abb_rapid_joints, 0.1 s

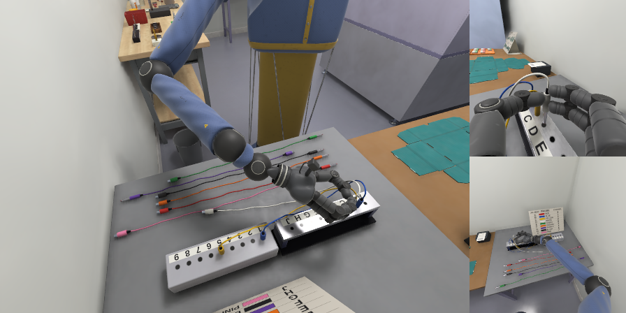R joints 53 29 -73 88 -26 17 138, 814 181 147, 11 96 -25, 99 -10 3, 4, tips 0 -16 158, 15 10 160, -15 12 160. Torso joints 793. Base. Camera 1154 -40 652, -66 -17 -73, -19 98 -5
MoveAbsJ [53.0,29.2,-72.6,88.1,-25.9,16.9,138.0], vmax, fine, tool0;
g_MoveTo 4.4;
Set_thumb [0.0,-15.9,158.3];
Set_index [15.2,10.0,159.8];
Set_middle [-15.2,11.9,160.3];
Set_torso [793.0];
Set_base [0.0,0.0,0.0];

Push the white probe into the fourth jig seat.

MoveAbsJ [52.8,29.0,-72.7,87.7,-25.8,16.9,137.6], vmax, fine, tool0;
g_MoveTo 0.0;
Set_thumb [0.0,-13.7,156.8];
Set_index [15.2,8.4,158.7];
Set_middle [-15.2,8.9,158.5];
